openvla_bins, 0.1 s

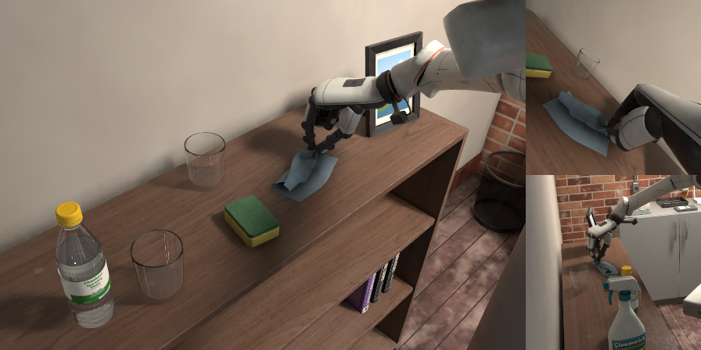R 117 -65 1137, -26 69 67, -88 -46 13, 0, tips 21 58 175, 23 77 177, 9 64 89, -15 61 79, -31 59 72. Camera 1631, 3 -79 -62

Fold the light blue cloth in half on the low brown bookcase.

128 129 129 128 129 129 0 128 128 128 128 128 128 128 128 128 128 128 128 128 128 128
